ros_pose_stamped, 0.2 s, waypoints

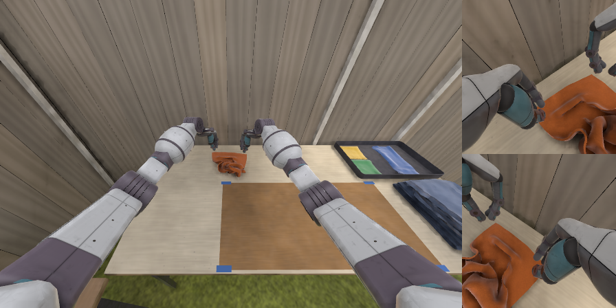R 894 -86 899, -12 19 -97, 97 24 -7, 9, tips 21 43 153, 30 73 155, 6 73 154. L 913 108 899, -12 -19 -97, -97 24 7, 4, tips 22 -47 152, 30 -70 154, 6 -72 154. Base. Head 0 42. Camera 121 0 1549, 74 0 -67, 0 -100 0
right_pose: {position: {x: 0.8935, y: -0.0858, z: 0.8993}, orientation: {x: -0.614, y: -0.781, z: -0.037, w: 0.107}}
right_gripper: {position: 0.0094}
right_thumb: {thumb_x: 0.0215, thumb_y: 0.0431, thumb_z: 0.1529}
right_index: {index_x: 0.0296, index_y: 0.0729, index_z: 0.1548}
right_middle: {middle_x: 0.0058, middle_y: 0.0730, middle_z: 0.1544}
left_pose: {position: {x: 0.9129, y: 0.1085, z: 0.8990}, orientation: {x: 0.615, y: -0.780, z: 0.037, w: 0.106}}
left_gripper: {position: 0.0038}
left_thumb: {thumb_x: 0.0217, thumb_y: -0.0467, thumb_z: 0.1522}
left_index: {index_x: 0.0298, index_y: -0.0701, index_z: 0.1537}
left_middle: {middle_x: 0.0060, middle_y: -0.0716, middle_z: 0.1540}
base: {forward: 0.0000, left: 0.0000, turn_left: 0.000}
head: {pan: -0.001, tilt: 0.732}

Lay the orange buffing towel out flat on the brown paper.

right_pose: {position: {x: 0.9027, y: -0.0859, z: 0.8753}, orientation: {x: -0.615, y: -0.781, z: -0.038, w: 0.103}}
right_thumb: {thumb_x: 0.0215, thumb_y: 0.0432, thumb_z: 0.1529}
right_index: {index_x: 0.0295, index_y: 0.0732, index_z: 0.1548}
right_middle: {middle_x: 0.0057, middle_y: 0.0736, middle_z: 0.1546}
left_pose: {position: {x: 0.9231, y: 0.1085, z: 0.8759}, orientation: {x: 0.616, y: -0.780, z: 0.038, w: 0.101}}
left_gripper: {position: 0.0095}
left_thumb: {thumb_x: 0.0212, thumb_y: -0.0427, thumb_z: 0.1531}
left_index: {index_x: 0.0298, index_y: -0.0729, index_z: 0.1548}
left_middle: {middle_x: 0.0060, middle_y: -0.0727, middle_z: 0.1544}
base: {forward: 0.0000, left: -0.0001, turn_left: 0.000}
head: {pan: -0.001, tilt: 0.731}
